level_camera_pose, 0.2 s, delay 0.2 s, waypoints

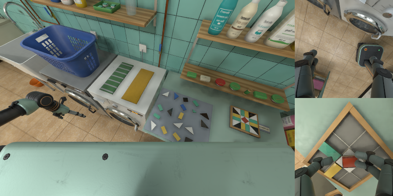R 700 758 -24, 0 100 0, 81 0 59, 47, tips 0 -33 130, 12 31 130, -12 32 130. L -511 643 228, 0 100 0, 100 0 0, 126, tips 0 75 145, 12 -74 147, -12 -74 147. Base. Camera 801, 0 87 50, 100 0 0
R675689244500600500581500559047t500500500i500500500m500500500 L372661307500600500600500500126t500500500i500500500m500500500 B500500500

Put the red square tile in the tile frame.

R671692245500600499581500558047t500499500i500499500
